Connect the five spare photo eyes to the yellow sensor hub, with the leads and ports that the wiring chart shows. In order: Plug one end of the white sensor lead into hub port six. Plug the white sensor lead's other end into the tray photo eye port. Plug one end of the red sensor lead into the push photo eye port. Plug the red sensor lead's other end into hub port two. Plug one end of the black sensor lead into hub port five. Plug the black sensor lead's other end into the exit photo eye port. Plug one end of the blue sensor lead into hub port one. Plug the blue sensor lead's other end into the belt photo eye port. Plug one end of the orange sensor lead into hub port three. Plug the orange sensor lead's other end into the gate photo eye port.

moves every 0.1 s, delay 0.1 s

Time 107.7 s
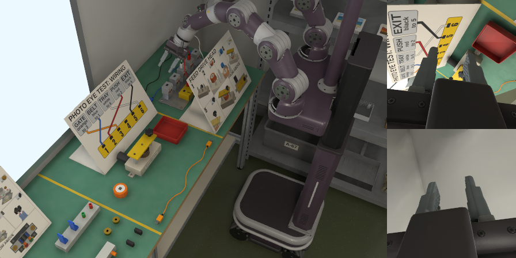C547 R510798715468572561407486468040e581715657 L470799618450585483585545473040e545715589

B501500500
B508499500
B520497499
L499501501 B533494498
B544492497
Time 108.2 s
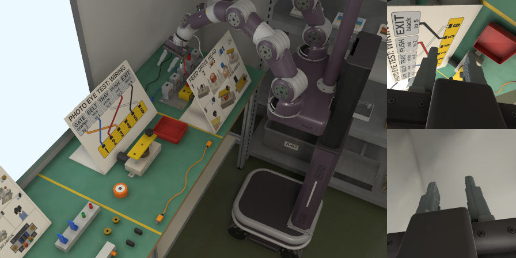C547 R509797716467572562407485468040e577716660 L468798619450585484585545473040e541715591

B550492497
R499501502 B550492497
B545493498
B535494498
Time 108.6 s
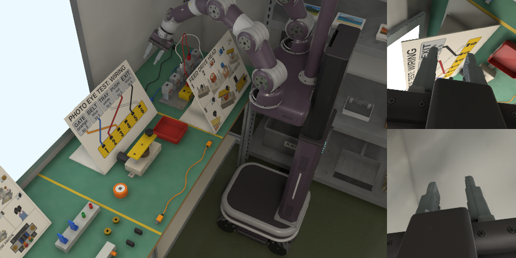C547 R492799731468572561406486469040e562716672 L450800634450585484585545472040e525715604

B523496499
hold
hold
hold
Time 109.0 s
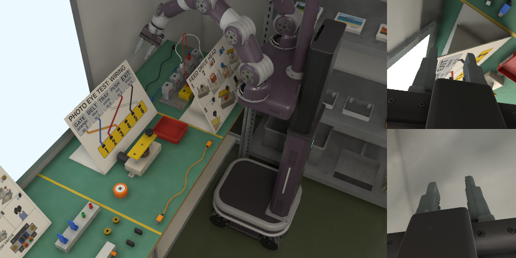C547 R484799737468572562406486469040e554715678 L442799641450585484585545472040e518714610

hold
hold
hold
hold
